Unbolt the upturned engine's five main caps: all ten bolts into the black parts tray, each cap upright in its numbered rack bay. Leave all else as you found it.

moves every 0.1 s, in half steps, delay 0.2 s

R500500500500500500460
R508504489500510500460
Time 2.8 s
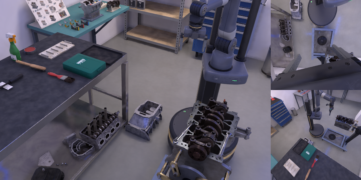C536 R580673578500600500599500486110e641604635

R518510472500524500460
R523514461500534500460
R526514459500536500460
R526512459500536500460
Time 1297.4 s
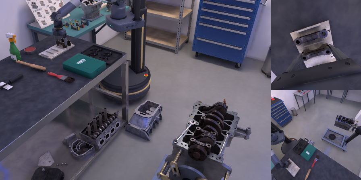C536 R348756754500600500586500449095e402659807

R500500502
R500502502
hold
hold
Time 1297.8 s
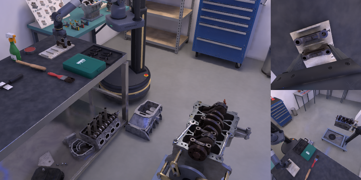C536 R348756754500600500586500449095e402659807

hold
R502506502498500500515
hold
R502504502500500500500
hold
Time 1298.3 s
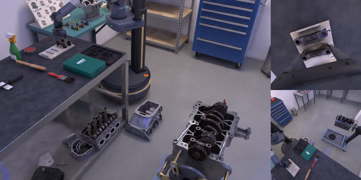C536 R348757754500600500586500449102e401660807

hold
hold
R500476502
R500452502
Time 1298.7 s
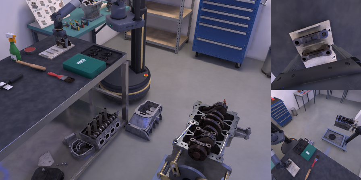C536 R348757754500600500586500449110e402660807

R499426504500492500500
R501412504500480500500
R503408504500472500500
R507412507500466500500
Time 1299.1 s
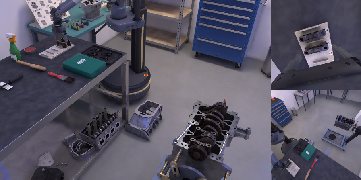C536 R348743754500600500589500455110e404652809

R509416507500464500500
R511416508500462500500
R511418510500462500500
R511418511500464500500
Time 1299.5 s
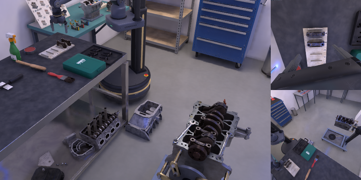C536 R349725755500600500598500481110e408643813

R510418515500464500500
R512422518500464498500
R514426518500464498500
R516430518500464500500
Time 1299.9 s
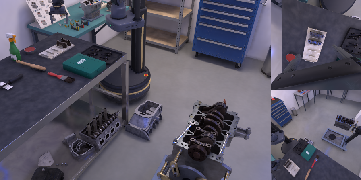C536 R351708758500600500600500508110e411636817

R518444517500470500500
R514460514500480500500
R509480509500490500500
R503492504500496500500
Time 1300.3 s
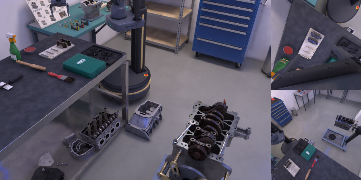C536 R355696761500600500596500530110e415631820

hold
hold
B499500500
B491501498
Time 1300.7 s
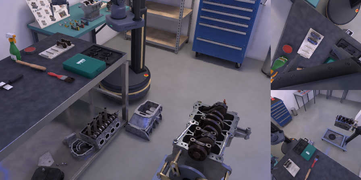C536 R355695761500600500595500531110e415630820

B477503496
B462505493
B451507491
B447507490
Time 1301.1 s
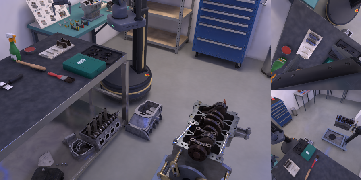C536 R362695766500600500595500530110e423630825

R500500502 B451506491
B460505493
B473504495
B488502498
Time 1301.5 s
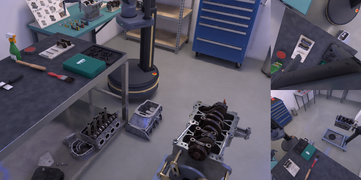C536 R379695777500600500596500528110e441630834

B491504498
B483509497
B470515494
B459519492
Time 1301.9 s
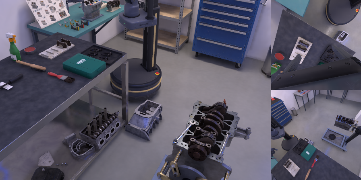C536 R385696779500600500596500527110e447630835

B451523490
B445527489
B444528489
B445527489
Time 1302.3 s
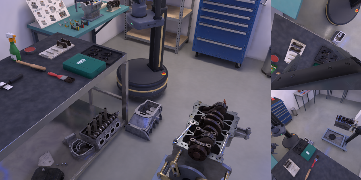C536 R404695783500600500597500524110e469630837

B448525489
B455522491
B464518493
B475512495
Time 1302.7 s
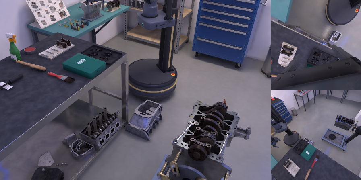C536 R426695786500600500598500521110e491630839

B486506497
B494504498
B494508498
B488515496
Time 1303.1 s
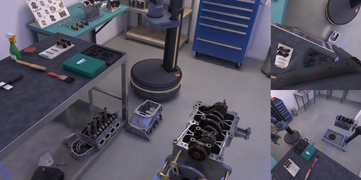C536 R432695788500600500598500520110e499630839

B481523494
B475531491
B470537490
B466542489
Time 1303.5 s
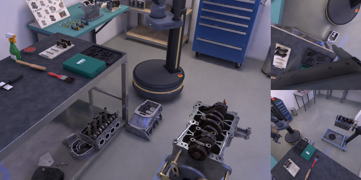C536 R441695784500600500598500518110e509630834

B462547487
B459551486
B458552486
B457554485
